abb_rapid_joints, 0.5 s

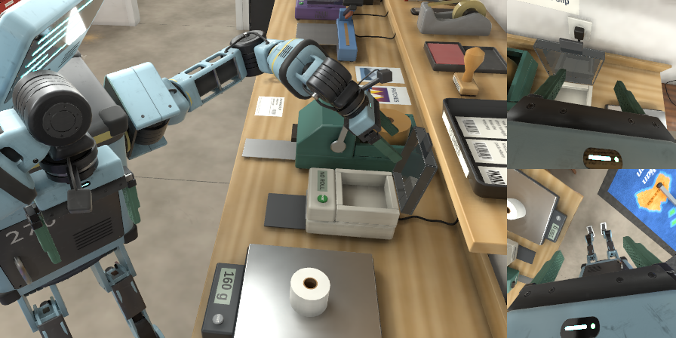R joints 129 7 -70 87 -66 113 -91, 365 11 1287, 0 0 -100, 0 -100 0, 110. L joints 71 103 -43 111 -118 72 -123, 416 651 1187, 55 50 -67, 67 -74 -1, 90. Torso joints 481. Camera 853 -75 1753, -62 48 -63, 62 79 -1
T_ROB_R: MoveAbsJ [129.5,7.4,-69.6,87.5,-65.7,112.7,-90.7], vmax, fine, tool0;
T_ROB_R: g_MoveTo 110.0;
T_ROB_L: MoveAbsJ [71.1,102.9,-43.0,110.9,-118.0,71.5,-123.0], vmax, fine, tool0;
T_ROB_L: g_MoveTo 89.9;
Set_torso [481.2];

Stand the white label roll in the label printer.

T_ROB_R: MoveAbsJ [129.5,7.4,-69.5,87.5,-65.7,112.7,-90.6], vmax, fine, tool0;
T_ROB_L: MoveAbsJ [68.7,89.6,-37.2,118.9,-118.2,86.5,-118.1], vmax, fine, tool0;
T_ROB_L: g_MoveTo 97.5;
